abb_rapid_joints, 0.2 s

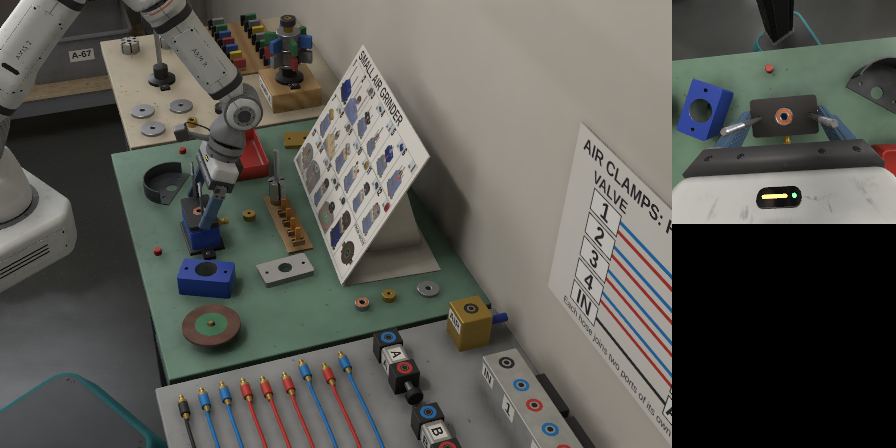R joints 40 33 117 -6 54 -6, 340 -255 73, -37 20 -91, 49 87 -1, 96. Torso joints 544. Base. Camera -528 -1378 1128, 59 52 -62, 67 -74 1
MoveAbsJ [39.7,33.4,116.6,-5.7,54.4,-5.8], vmax, fine, tool0;
g_MoveTo 95.8;
Set_torso [544.1];
Set_base [0.0,0.0,0.0];

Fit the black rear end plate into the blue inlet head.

MoveAbsJ [39.7,33.4,116.8,-5.7,54.1,-5.8], vmax, fine, tool0;
g_MoveTo 105.8;
Set_base [0.2,0.0,0.0];
